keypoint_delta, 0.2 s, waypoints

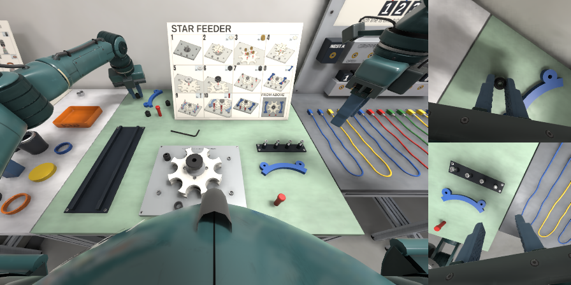R 289 210 265, -1 100 1, 82 0 58, 49. L -327 349 578, -10 96 27, 94 0 34, 18. Base. Head 0 49. Camera 372, 0 75 66, 100 0 0

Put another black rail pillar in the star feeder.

R500500500 L505481490492500495508500501 B500500500 E499500
